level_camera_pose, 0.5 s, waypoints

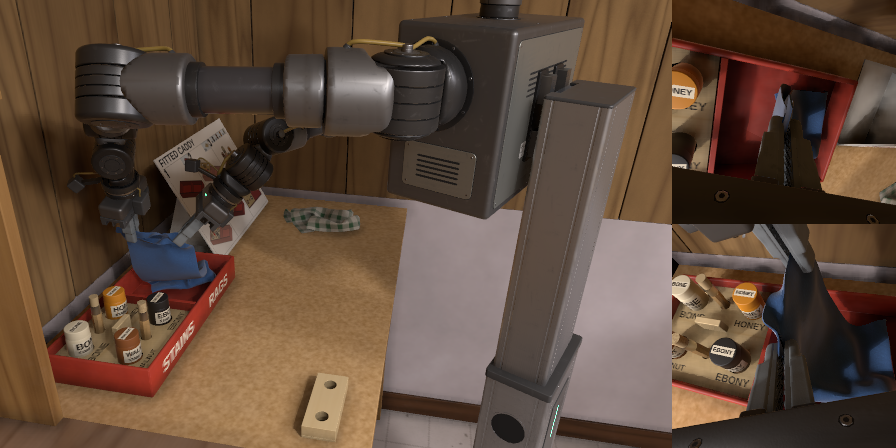R -307 508 1004, -69 71 -15, -22 0 98, 4. L -407 507 1013, -7 95 31, 17 -30 94, 3. Base. Camera 683, 1 42 91, 100 -3 0
R423627501431571485478500598004 L398627503493595531517470594003 B500500500

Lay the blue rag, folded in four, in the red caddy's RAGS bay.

R424646501431570484477500597000 L398646505493595532517470594000
